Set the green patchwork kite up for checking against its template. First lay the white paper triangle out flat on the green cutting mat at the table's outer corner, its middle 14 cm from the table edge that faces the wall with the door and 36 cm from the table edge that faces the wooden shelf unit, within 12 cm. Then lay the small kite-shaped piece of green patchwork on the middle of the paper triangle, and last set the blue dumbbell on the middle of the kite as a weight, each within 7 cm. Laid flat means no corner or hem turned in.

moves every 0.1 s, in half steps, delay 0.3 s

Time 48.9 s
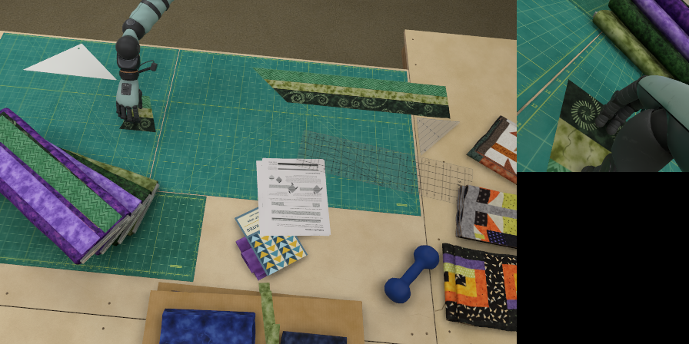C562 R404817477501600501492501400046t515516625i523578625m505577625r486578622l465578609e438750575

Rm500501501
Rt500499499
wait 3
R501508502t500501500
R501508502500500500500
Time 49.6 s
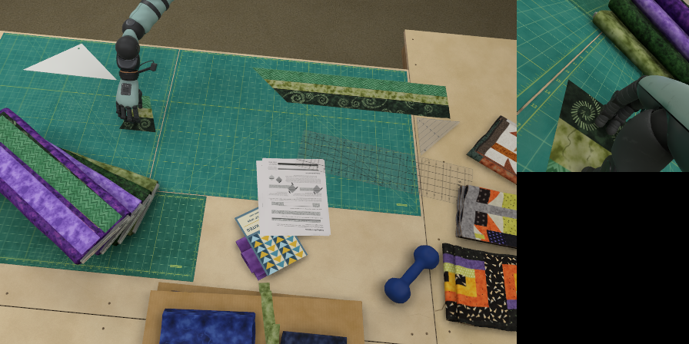C562 R404817476501600500492500400047t515515624i523577625m505577625r486578622l465578609e438750575

Rm500502501
R499510503t500501501
Ri500501501
Ri500502501
Rm500503501
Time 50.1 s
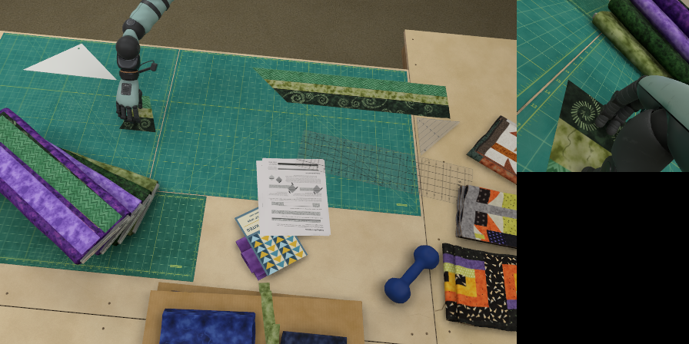C562 R404817476500600499492499400047t515515624i523577625m505577625r486578622l465578609e438750575

R500510504t500501500i500502500m500503501
hold
Ri500502500
Rt500504500i500495500m500497500r500497500l501497500
R501508502t500505500m500495500r500495500l501496500
Ri499494500l501496500
Rt500505500i499494500m500495500r500495500l501496500
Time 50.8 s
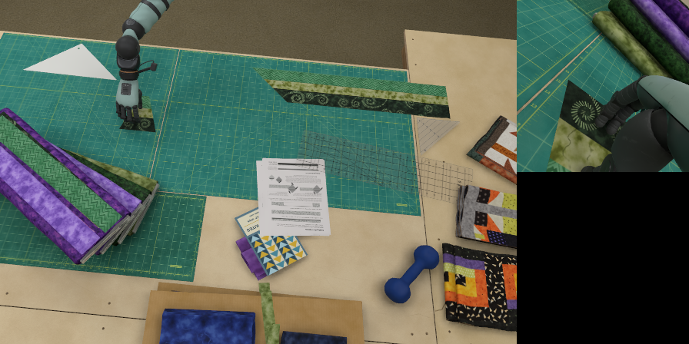C562 R404817476500600500492500400046t515516624i523577626m505578625r486578622l465578609e438750575

Rt500505500i499493500m500495500r500495500l501495500
Rt500505500i499493499m500495500r500495500
R500510504t500506500i499492499m500495500r500495500l501495500
Rt500506499i499492499m500495500r500495500l501495500
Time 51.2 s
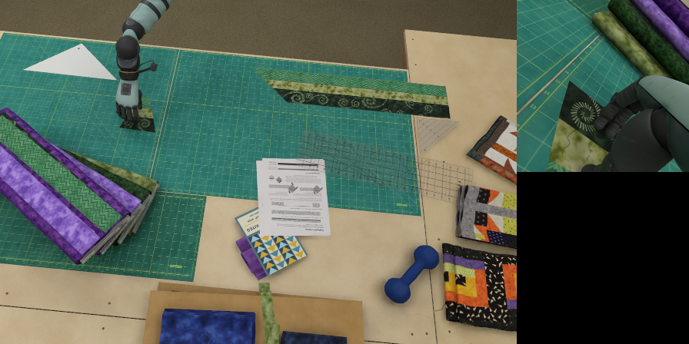C562 R404817476500600500492500400040t515518625i523574626m505572625r487572622l467573609e438750575

Rt500506500m500495500r500495500l501495500
R501508502t500503500i500496500m500495500r500495500l501495500
Rt500502500i500496500m500495500r500495500l501495500
Ri500496500m500495500r500495500l501495500
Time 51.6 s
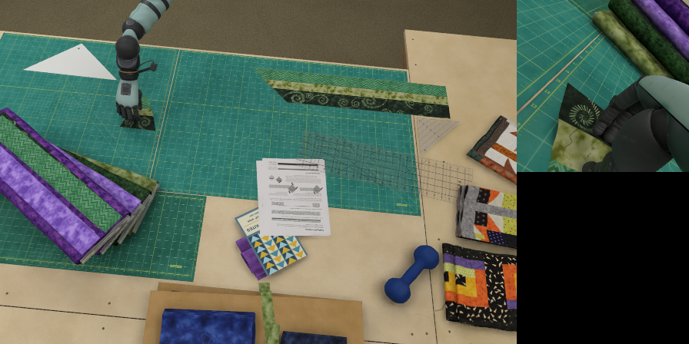C562 R404817476501600500492500400030t515521625i522565625m505566625r488566622l468567609e438750575

Ri500495500m500495500r500495500l501494500
Ri500496500m500495500r500495500l501494500
Ri500495500m500495500r500495500l501494500
Ri500495500m500495500r500495500l501494500
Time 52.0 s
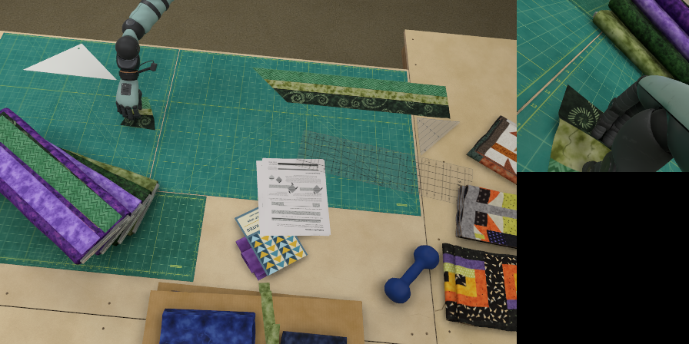C562 R404817476501600500492500400024t515521625i522560625m505560625r488559622l469560610e438750575

Ri500495500m500495500r500495500l501494500
Ri499495500m500495500r500494500l501494500
Ri499494500m500495500r501494500
Ri499494499m500495500
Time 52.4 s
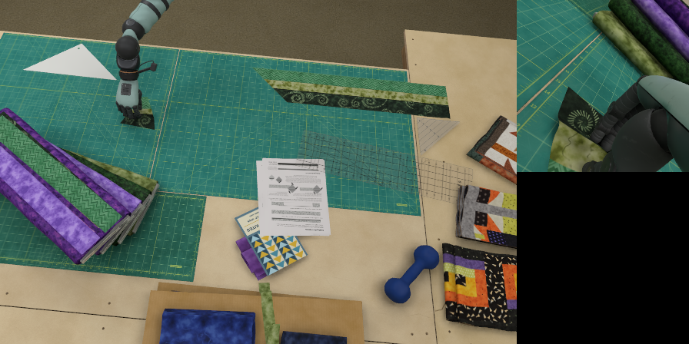C562 R404817476500600500492500400019t515520625i521555626m505554625r489553622l471553610e438750575

Rt501522496i499491497m500496498
Rt503538488i499485493m500493496
R501510502t506549479i498480489m500489494
R500508500
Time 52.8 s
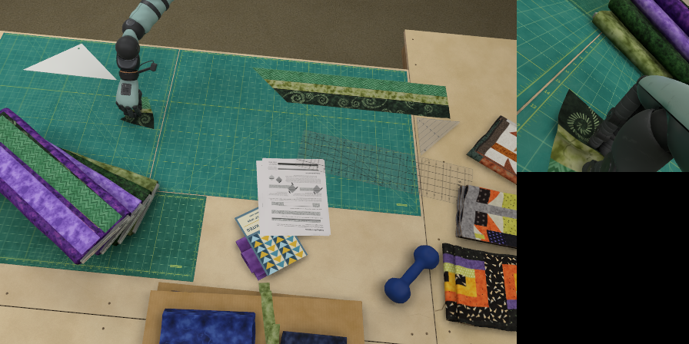C562 R404817476500600500492500400012t515521625i520548625m505548625r489547622l472548610e438750575

Ri499481489
R500506500t506540480m500489494
Rt506540480
R501508502
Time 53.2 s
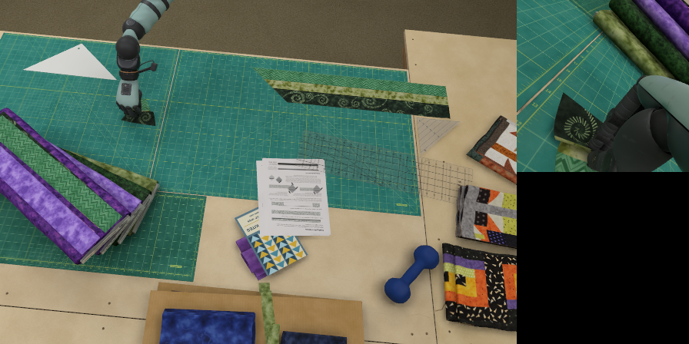C562 R404817477501600500492500400000t515532624i520545624m505546624r489547622l472548610e438750575

Rt506540480
R500510504t506540479
Rm500488494
Rt506541479
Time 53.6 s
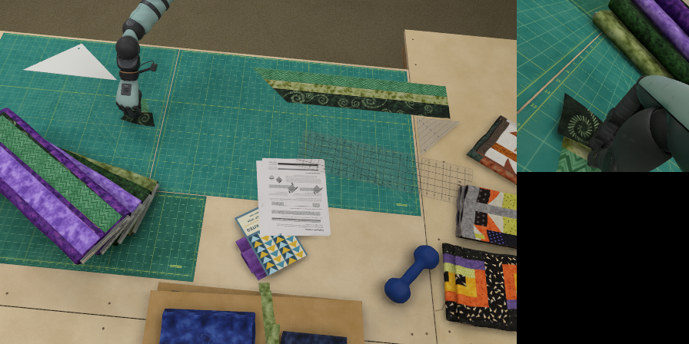C562 R404817476500600500492500400000t514533624i520545624m505547625r489547622l472548610e438750575

R501508502
hold
hold
hold
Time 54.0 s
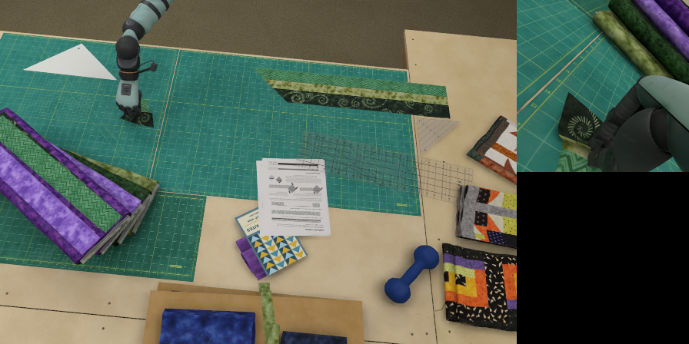C562 R404817476500600500492500400000t514533624i520546624m505547625r489547622l472548610e438750575

Rt507541478
hold
R500500500
hold
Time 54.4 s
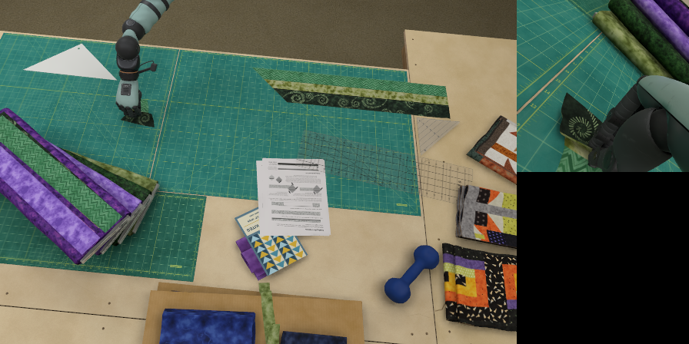C562 R404817476500600500492500400000t514533624i520546624m505547625r489547622l472548610e438750575

R500500500
hold
R500502500
hold
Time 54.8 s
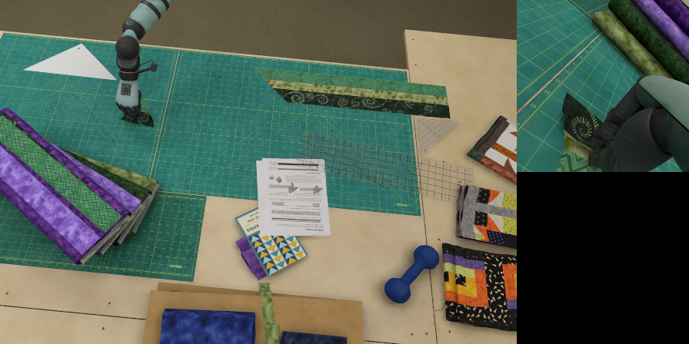C562 R404817476500600500492500400000t514533624i520545624m505547625r489547622l472548610e438750575

hold
hold
hold
R500496500
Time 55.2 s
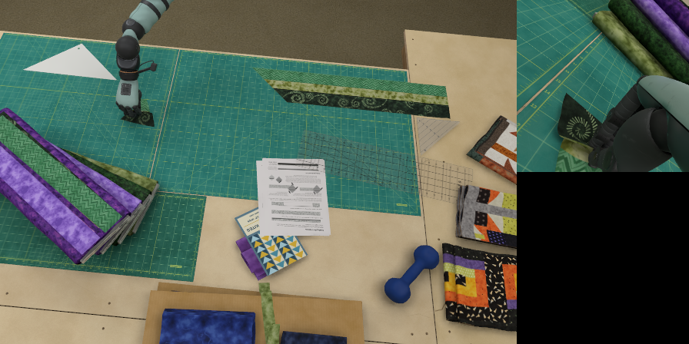C562 R404817476500600500492500400000t513533624i520545624m505547625r489547622l472548610e438750575

R500492500t506536483i499483491m500489494
R499488498t505533485i499485492m500490494
R499482498t505530488i499486493m500491495
R500478500t505528489i499487494
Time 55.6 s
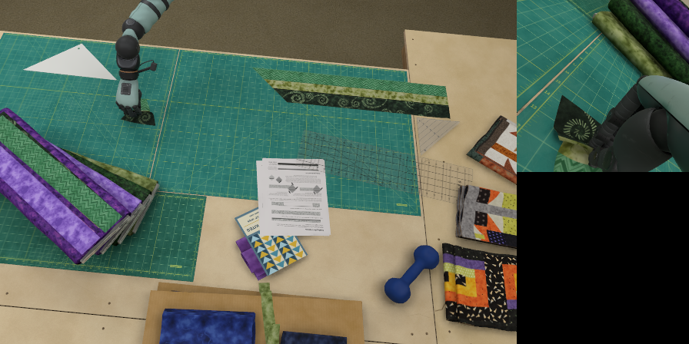C562 R404816476501600500492500400000t513533624i520545624m505548626r489547622l472548610e438750575

R499480503t504526489i499488494m500492495
R498478501t504526490m500492496
R499478498t504526490i499489495
R499478498t504525490i499490495m500493496
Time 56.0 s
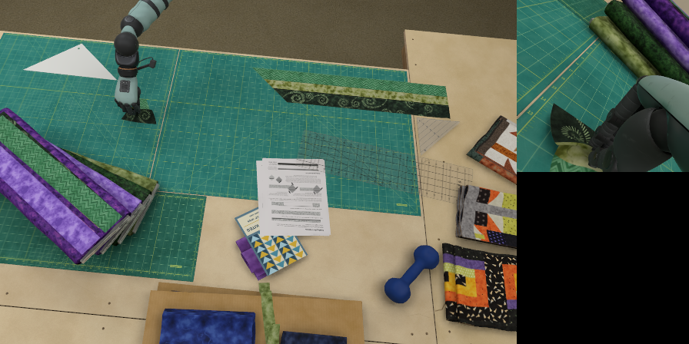C562 R404812476501600500492500400000t513533624i520545624m505547626r489547622l472548610e438750575

R500480500t504525491i499490495
R500480500t504525491
R502484499t504525491
R500492500
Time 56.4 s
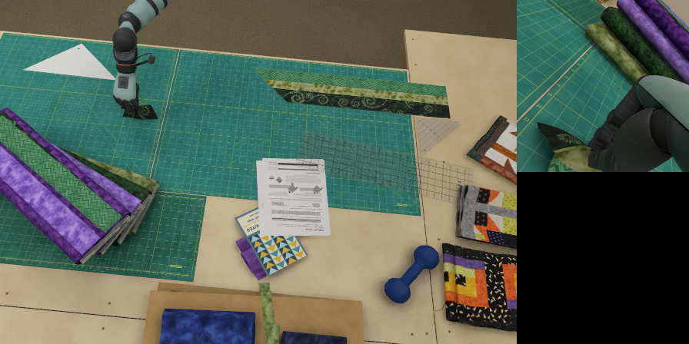C562 R404807476500600500492500400000t513532624i520544623m505547626r489547622l472548610e438750575

hold
R500500500
hold
hold
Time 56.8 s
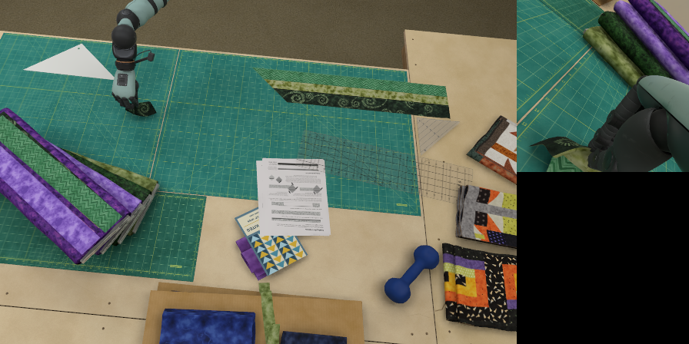C562 R404804476501600500492500400000t513532625i520544623m505548626r489547622l472548610e438750575

hold
hold
Rt504524491
hold
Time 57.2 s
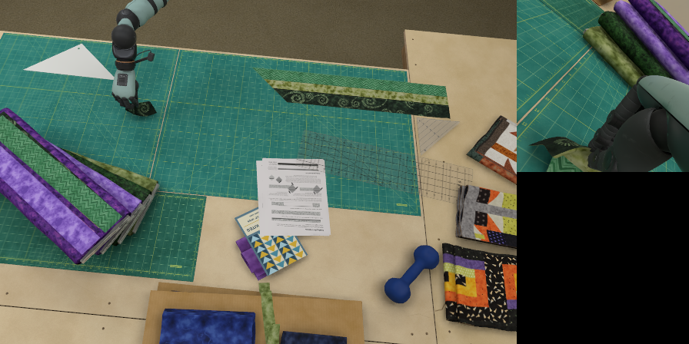C562 R404804476501600500492500400000t513532625i520544623m505548626r489547622l472548610e438750575

hold
R500498500
R501490502
R499480503
R498474505
R497470506
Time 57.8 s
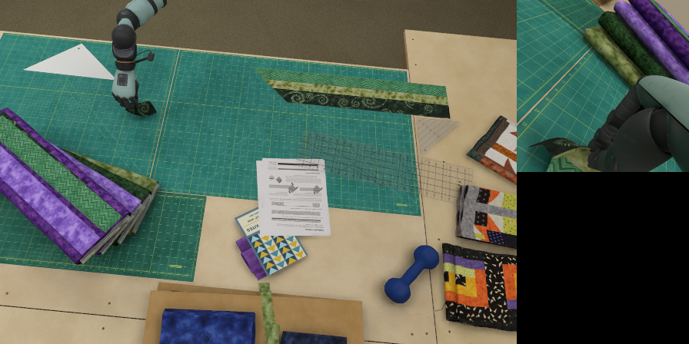C562 R404804476501600500492500400000t513532625i520544623m505547626r489547622l472548610e438750575

R493472508
R490476507
R484480508
R478484509501500502500
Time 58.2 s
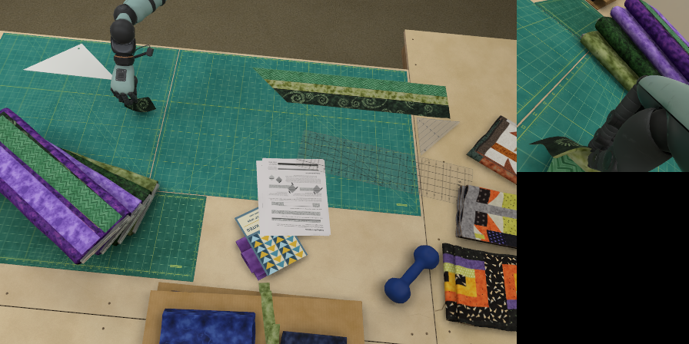C562 R404799477500600500492500400000t513532625i520544623m505547626r489547622l472548610e438750575

R475488508
R479494507
hold
R496500502
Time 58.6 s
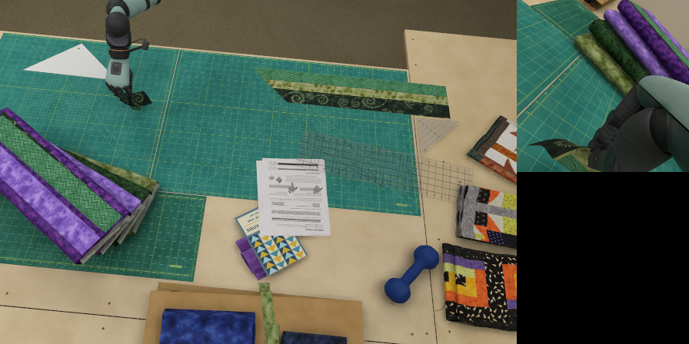C562 R400794479500600500492500400000t513532625i520544623m505547626r489547622l472548610e437750573

hold
hold
hold
B496499500
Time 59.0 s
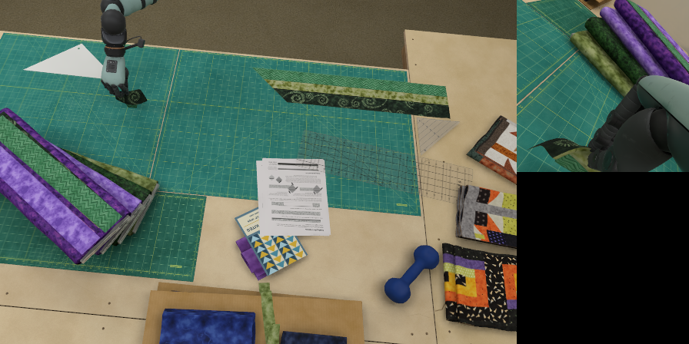C562 R397793480500600500492500400000t513532625i520544623m505547626r489547622l472548610e435750572

B486498500
R501500502 B473496500
B461494500
R499500503 B451492500
